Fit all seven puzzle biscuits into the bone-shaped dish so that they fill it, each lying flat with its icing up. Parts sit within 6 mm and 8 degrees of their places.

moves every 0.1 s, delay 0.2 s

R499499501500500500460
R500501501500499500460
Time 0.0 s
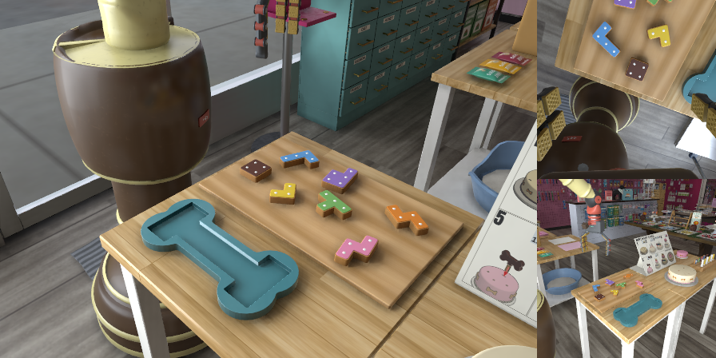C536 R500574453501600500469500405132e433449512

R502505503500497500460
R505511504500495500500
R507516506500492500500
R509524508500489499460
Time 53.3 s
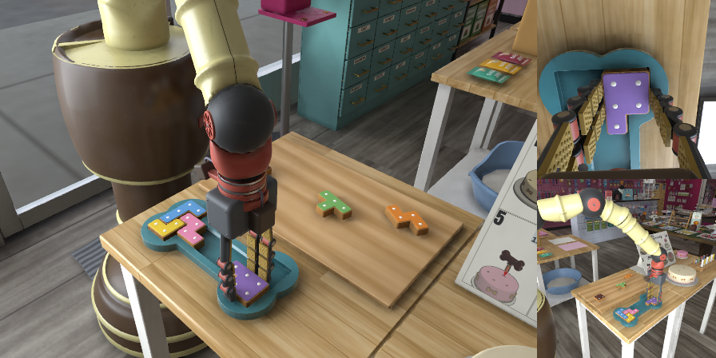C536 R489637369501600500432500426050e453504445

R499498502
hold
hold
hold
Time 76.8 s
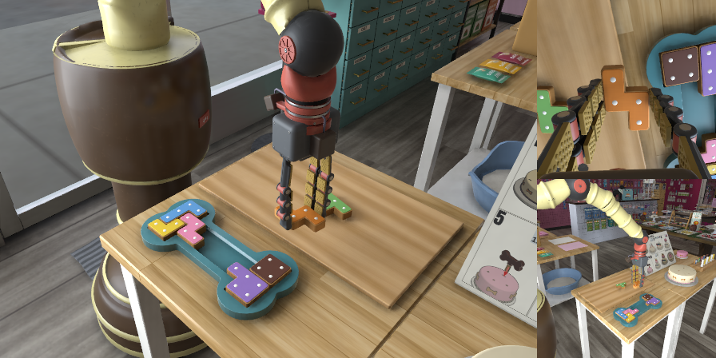C536 R510622392501600499422501437050e462489462

R470501492500493501500
R470502493500493500500
R470503493500494500500
R473504493
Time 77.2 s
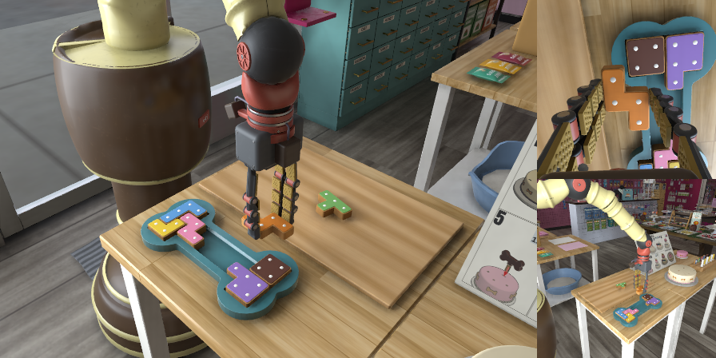C536 R495623387501600500430501429050e454488458

R477506493499498501500
R483509495
R488510497500500500500
R493510499
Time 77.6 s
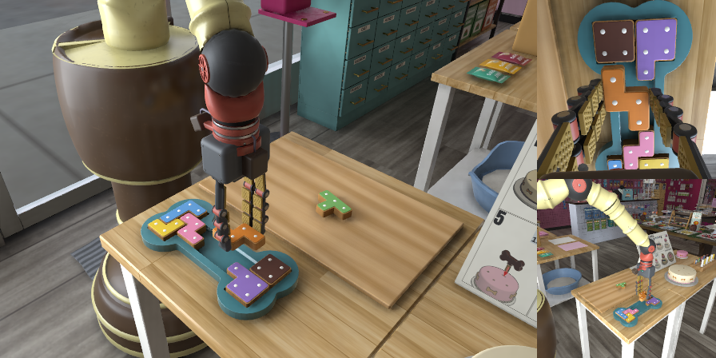C536 R485627384501600500433500426050e449489456

R496509501
R499506502
R500502501499500500500
hold
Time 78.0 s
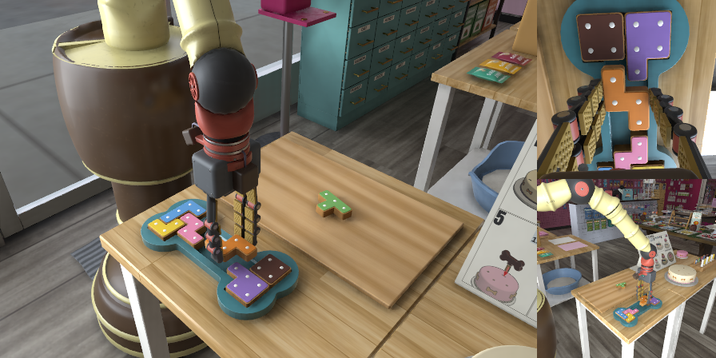C536 R483632383501600500432501426050e449492454

R499498501
R499498501
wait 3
R499498501
R499499501
hold
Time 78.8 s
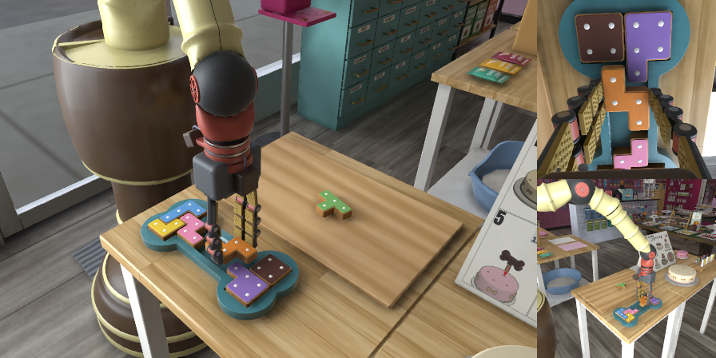C536 R483632383501600500432500426050e449492454

R499499501
R500500501
hold
R499500501
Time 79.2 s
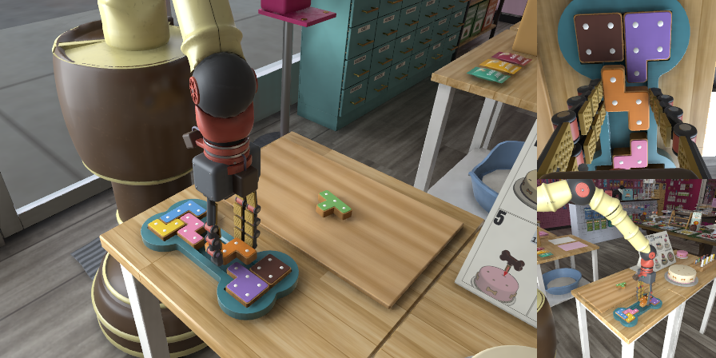C536 R483633383501600500432500426050e449492453

R499500501
R499501501
hold
R499500501
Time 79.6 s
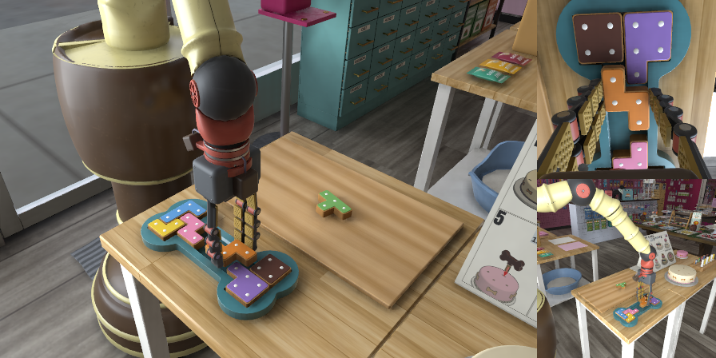C536 R483634383501600500432500426050e449493453

R499500501
R500501501
R500501501
R500501501
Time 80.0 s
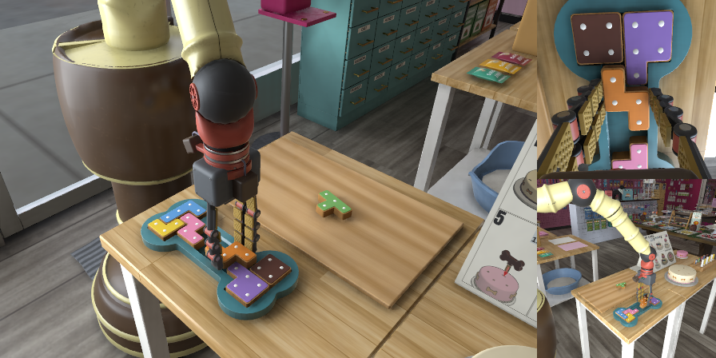C536 R483635383501600500432500426050e450494452

R499500501
R499500501
hold
R500499502
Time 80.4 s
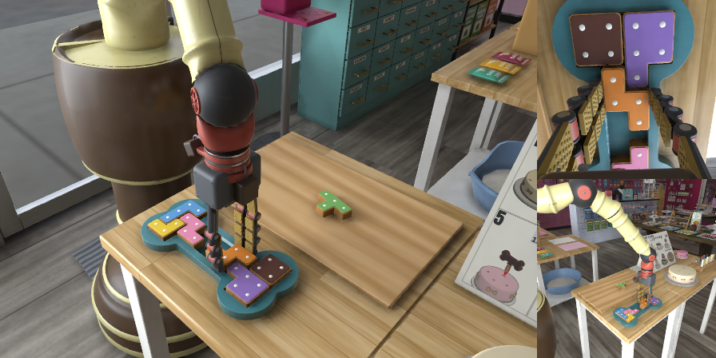C536 R483636383501600500432500426050e450494452

hold
hold
hold
R499499501500500500515
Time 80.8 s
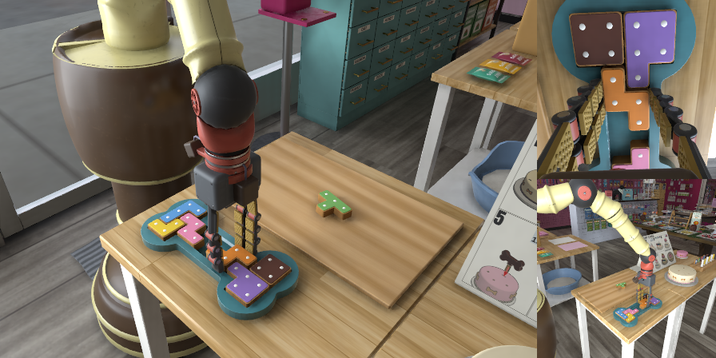C536 R483636383501600500432500426050e450495452

R499500501500500500509
hold
hold
hold
hold
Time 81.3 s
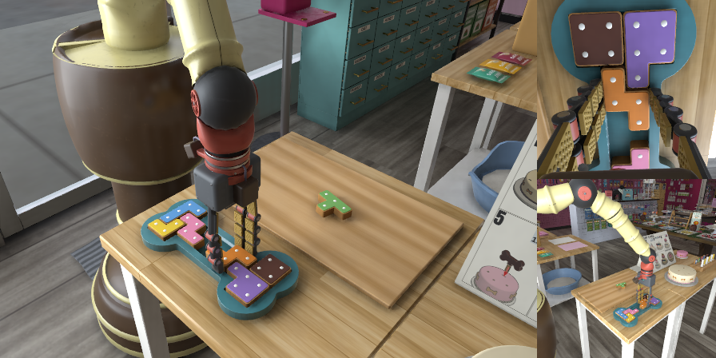C536 R483637383501600500433500426051e450495452

hold
hold
R500494501500500500513
R500489501
R500482502
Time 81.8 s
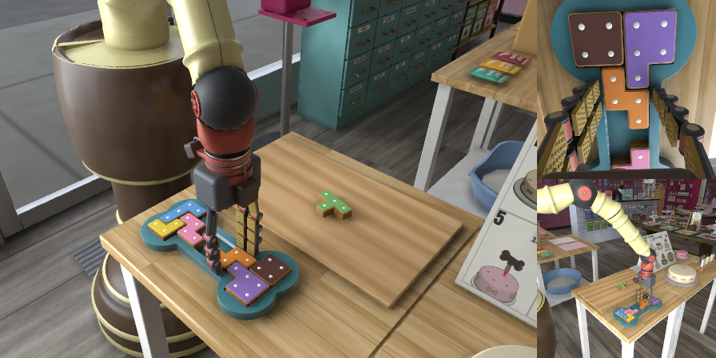C536 R483637383500600500433500426059e450495452

R501477504
R506473507500502500500
R512472511500503500500
R519477516500503500500
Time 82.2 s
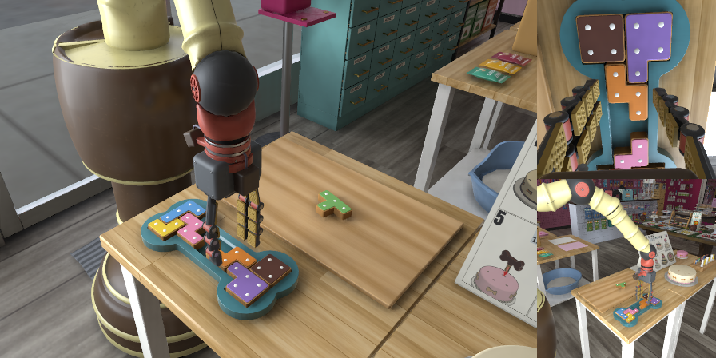C536 R484629383501600499432500426064e449489456

R524483519500504500500
R525488522501504500500
R526491522501503500500
R526494523500503500500
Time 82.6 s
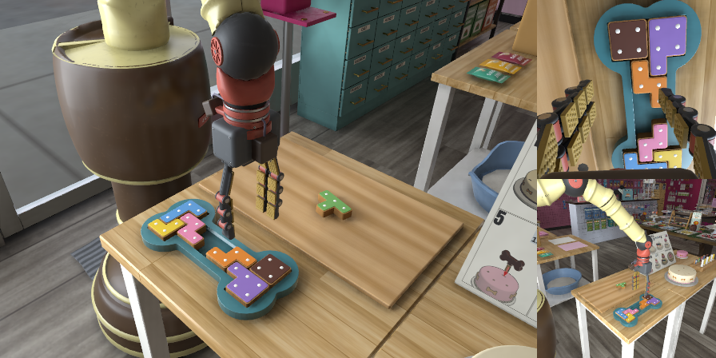C536 R493621390501600499428500431072e453484462

R527496524500504499500
R528498525500504499500
R528500525500503500500
R528502524500503500500
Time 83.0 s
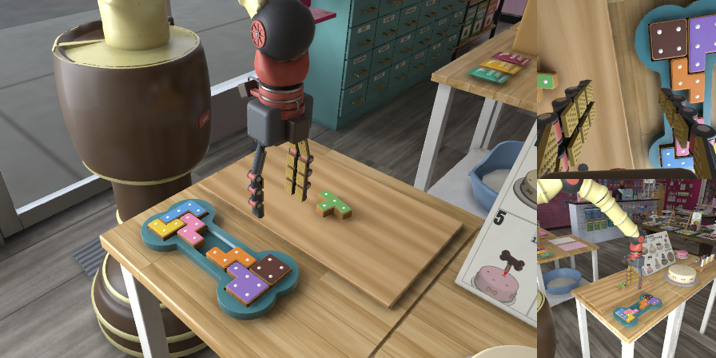C536 R505619400501600499424500435072e458482468

R527503523501504499500
R527505523501504499500
R527507523500503500500
R524510521500503500500
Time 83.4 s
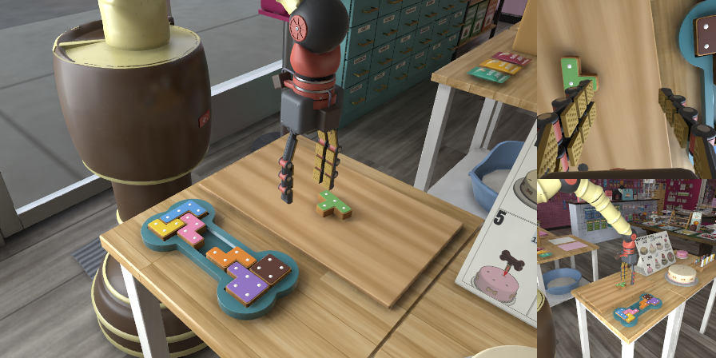C536 R517621410500600500421500439072e465483472

R519512518500503499500
R511514512500502499500
R505513506
R501510502
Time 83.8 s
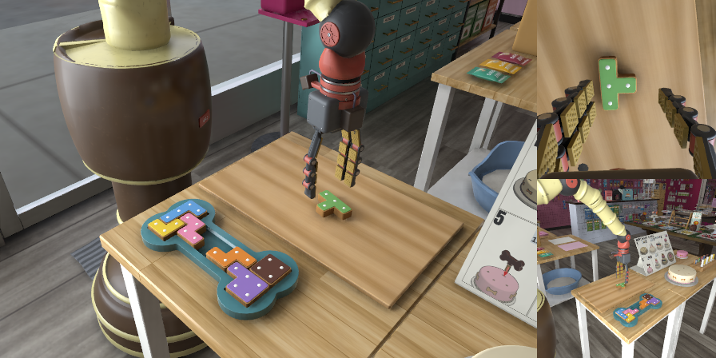C536 R526625418500600499418500442072e470486474

R499506501
hold
hold
hold
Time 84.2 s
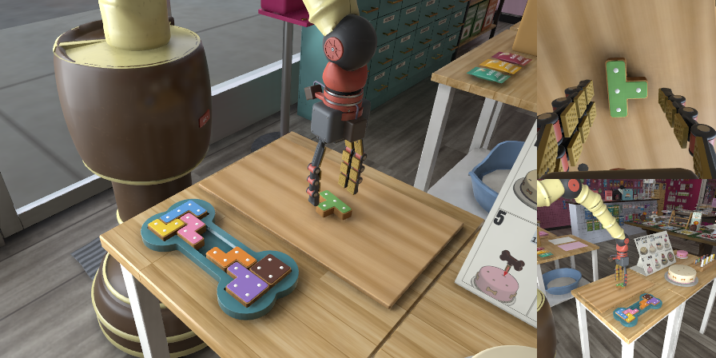C536 R528631419500600500418500443072e472489473

R499500501
R499501501
R499503500
R499504500
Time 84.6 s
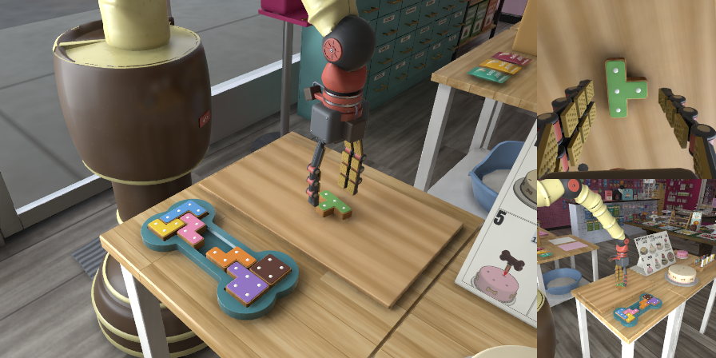C536 R527631419501600499418500443072e472489473

R498506501
R498506502
R499505501
R499504500
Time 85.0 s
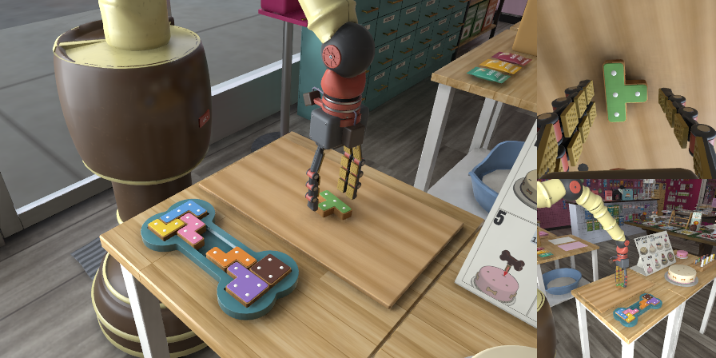C536 R527634419501600500418500443072e473491472

R499502500
R500500501
hold
hold
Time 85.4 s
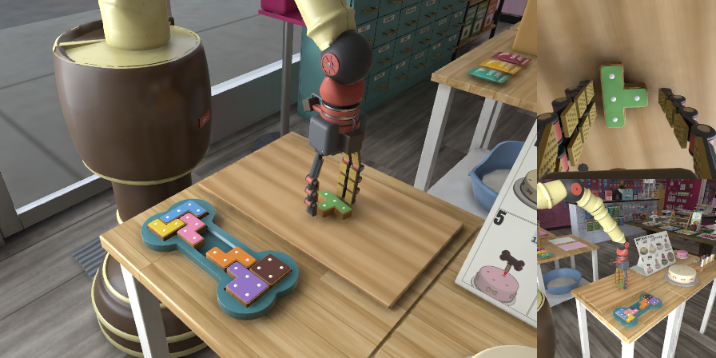C536 R527636419500600500418500443072e473492471

hold
R499499501500500500473
hold
R499498501
hold
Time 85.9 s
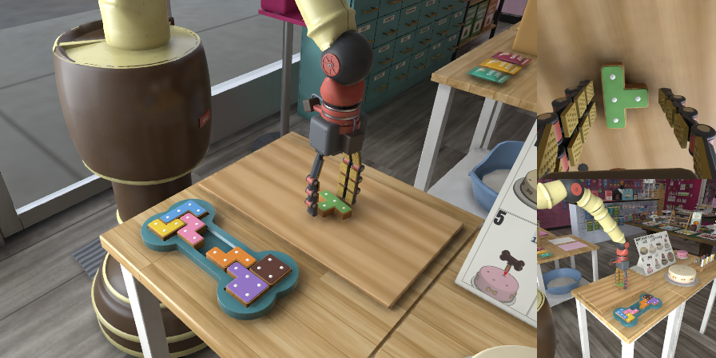C536 R527637419500600500418500443072e474493471

hold
hold
hold
hold
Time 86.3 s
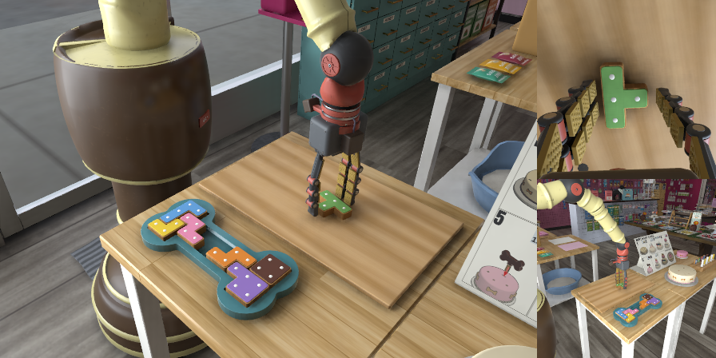C536 R527636419501600500418500443059e474493471

hold
hold
R500498501500500500494
hold
hold
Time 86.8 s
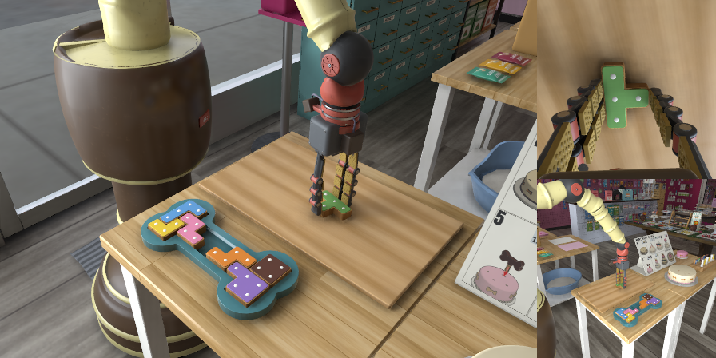C536 R527636419500600500418500443050e474493471

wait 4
R499495501
R499491501
R498484500
R496479499
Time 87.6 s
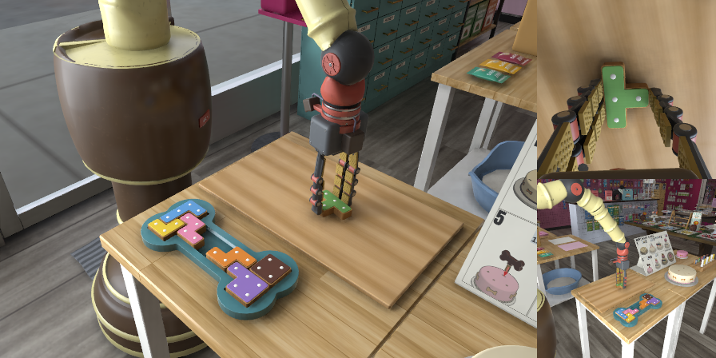C536 R527635418501600500418500443050e473492471

R491475497500499500500
R485474495500498500500
R479479492500497500500
R474486489500496500500
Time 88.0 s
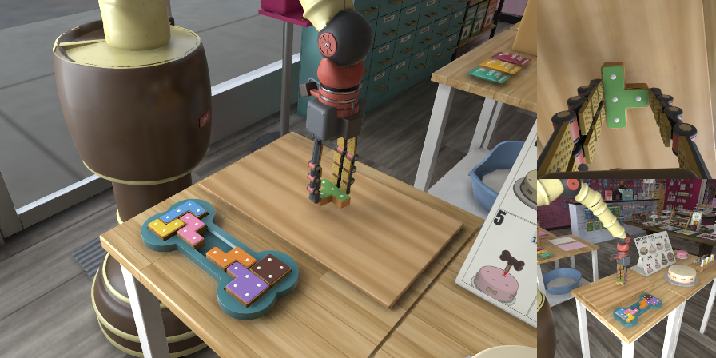C536 R525627417501600499419500442050e470487473

R472490488500496500500
R473492489500497501500
R472495488500497501500
R471497486499496500500
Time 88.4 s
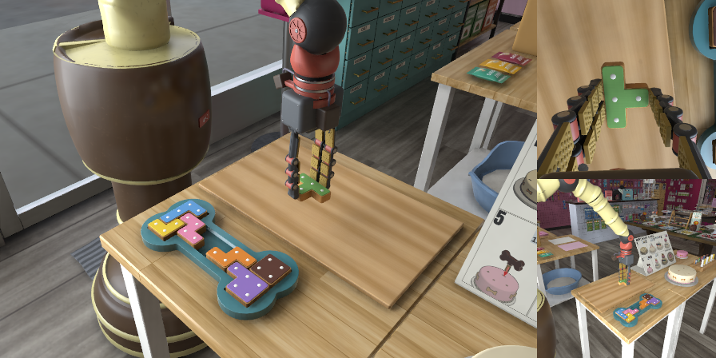C536 R512621411501600500422501437050e462481472

R470498486500496500500
R469499488500497501500
R469499489500497501500
R470498489499497500500
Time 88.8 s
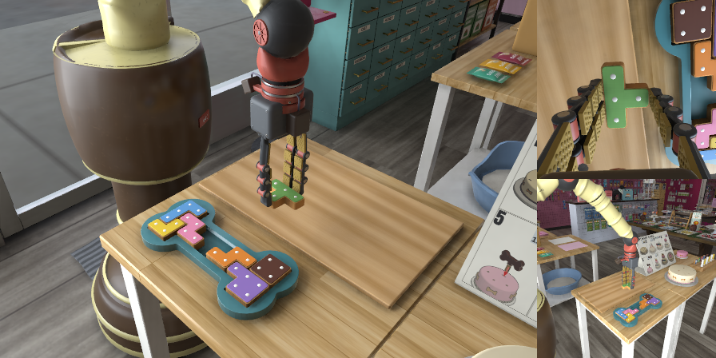C536 R501621405501600500425501433050e457481469

R471498489499497500500
R471500488500497500500
R470503487500496501500
R471505487500496501500
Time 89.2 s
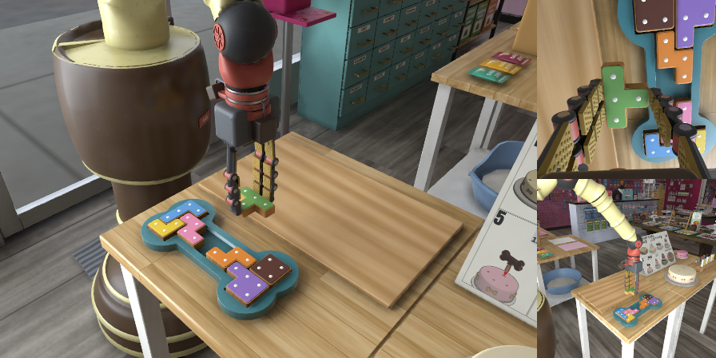C536 R487622399501600500429501430050e449480466

R475506489
R479507491499499500500
R485510494499499500500
R490513497
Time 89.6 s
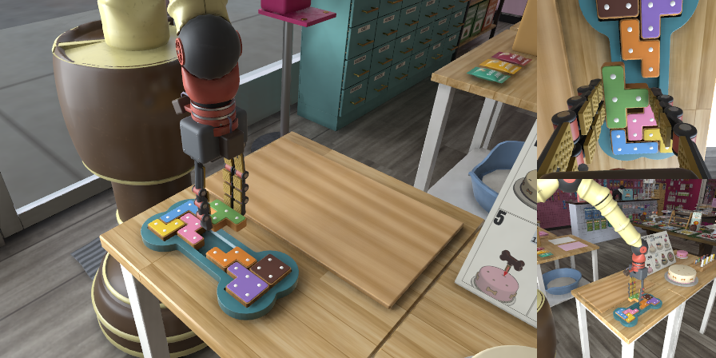C536 R476625393501600500432501427050e444482461

R494513499
R497510501
R499505502
R499502503
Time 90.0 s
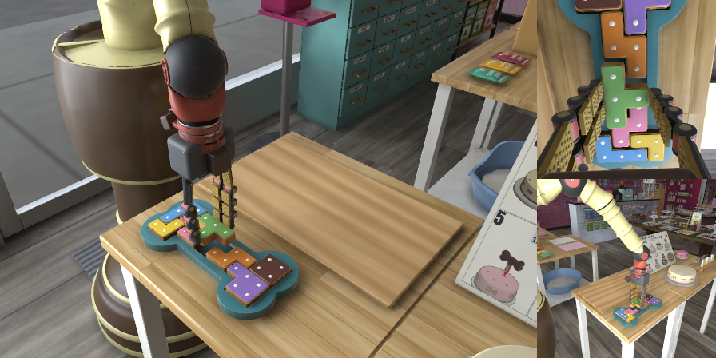C536 R473631392501600500432501426050e444485458

hold
hold
hold
R500498500
hold
